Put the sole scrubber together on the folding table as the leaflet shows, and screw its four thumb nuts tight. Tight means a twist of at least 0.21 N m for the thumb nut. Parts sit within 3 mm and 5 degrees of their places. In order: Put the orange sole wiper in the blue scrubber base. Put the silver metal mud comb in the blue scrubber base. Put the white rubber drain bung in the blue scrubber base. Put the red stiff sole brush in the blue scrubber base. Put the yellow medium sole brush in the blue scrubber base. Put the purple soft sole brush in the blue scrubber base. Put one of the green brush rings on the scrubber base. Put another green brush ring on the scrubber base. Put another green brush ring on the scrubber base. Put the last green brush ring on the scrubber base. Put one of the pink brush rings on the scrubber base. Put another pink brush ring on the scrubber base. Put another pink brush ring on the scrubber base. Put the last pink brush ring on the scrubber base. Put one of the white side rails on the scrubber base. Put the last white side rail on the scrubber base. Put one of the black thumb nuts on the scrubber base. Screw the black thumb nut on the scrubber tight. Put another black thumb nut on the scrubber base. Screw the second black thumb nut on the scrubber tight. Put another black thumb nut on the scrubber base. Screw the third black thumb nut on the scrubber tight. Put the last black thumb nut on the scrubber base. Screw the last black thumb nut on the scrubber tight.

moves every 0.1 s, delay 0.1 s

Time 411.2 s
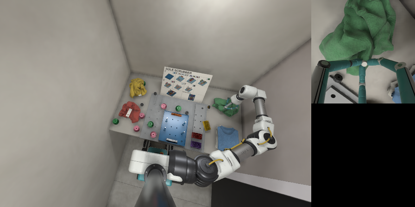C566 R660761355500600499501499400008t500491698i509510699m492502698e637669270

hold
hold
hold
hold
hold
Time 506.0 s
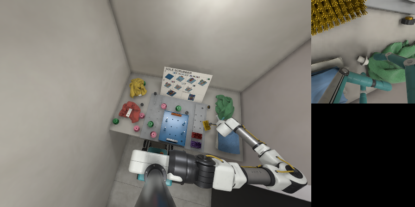C566 R644776328537582544552443563063t500554654i526516700m474515699e644660230

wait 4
R499501500
R499504500
R498506500
R498507500
R498507500
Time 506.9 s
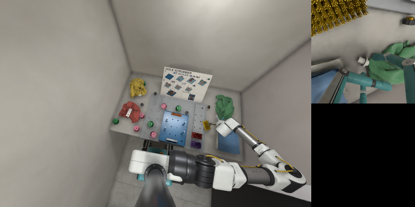C566 R644777328537582544552443563062t500554654i525515700m474515699e644661230

R498507500
R499507500
R499507500
hold
R499502500
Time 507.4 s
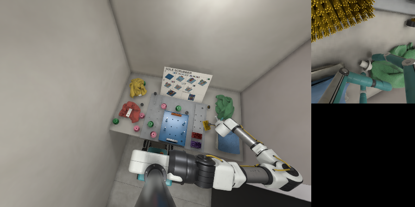C566 R643781328537582544552443563062t500554654i525515700m474515699e643663231

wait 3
R499498500
hold
hold
R499498500i494496500m505497501
hold
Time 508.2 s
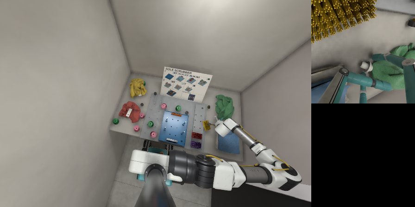C566 R644781329537582544552443563060t500554654i524514700m475514699e643664231

Ri494496500m506497500
Ri495497500m507496499
hold
hold
Ri496498499m505498500
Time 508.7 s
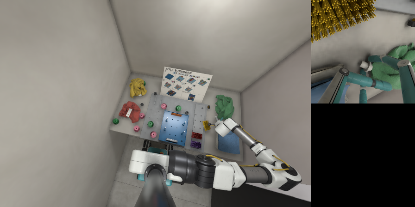C566 R644781329537582544552443563050t500554654i518510700m483510699e643664231

Ri494497499m506497500
Ri492497498
Ri491497498m507497499
Ri490498497m509498497
Ri490498497m508499497
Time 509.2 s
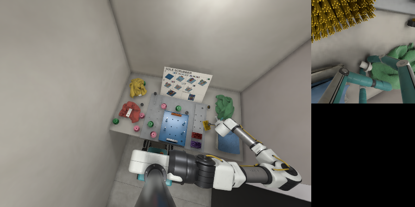C566 R644781329537582544552442563047t500554654i516508700m483508701e643664231

hold
hold
R499494499
R499489499
R499485499
